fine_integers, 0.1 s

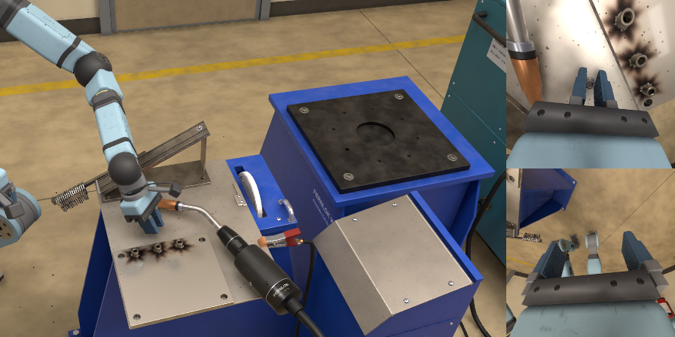R 609 -233 301, 0 0 -100, 0 -100 0, 94. L 729 129 21, 40 4 -91, 9 -100 0, 16. Camera 1329 -781 1175, -27 70 -66, 90 43 9
60918,-23303,30074,-31415,3,0,9400,72944,12933,2122,-30526,-1337,-6485,1582

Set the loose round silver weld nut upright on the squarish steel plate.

60919,-23301,30071,-31415,3,0,9400,72944,12934,2722,-30537,-1336,-6486,0
